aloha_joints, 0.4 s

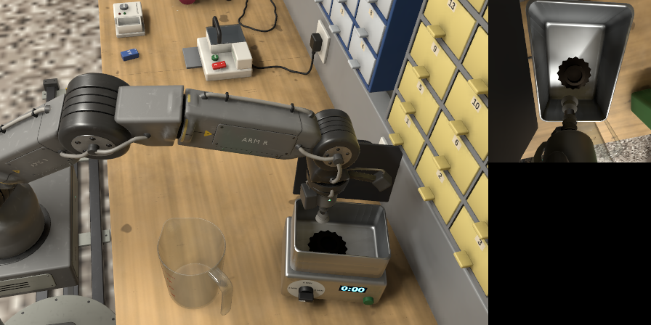R joints 28 45 21 61 -18 73 -7, 650 -177 160, 6 -5 -100, -2 -100 4, 40. Torso joints 504. Camera 365 -682 929, 17 64 -75, 98 -21 4
[0.480, 0.785, 0.374, 1.061, -0.306, 1.270, -0.122, 1.00, 0.504]

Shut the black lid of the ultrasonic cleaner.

[0.503, 0.502, 0.427, 1.348, -0.306, 1.194, -0.007, 1.00, 0.503]
